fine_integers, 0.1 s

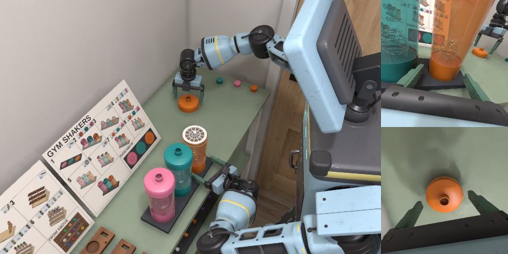R 526 -472 49, 0 0 -100, -100 5 0, 110. L 389 -109 43, 83 -52 -23, -53 -85 0, 96. Base. Camera 281 651 1106, 14 -66 -74, -98 -20 0
52604,-47202,4933,21576,-22776,28,11000,38908,-10877,4251,21360,-6108,16956,9631,0,0,0

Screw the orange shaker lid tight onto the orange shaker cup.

52603,-47202,2433,21589,-22767,39,11000,41255,-12327,3652,21362,-6117,16940,9631,-3,-12,3
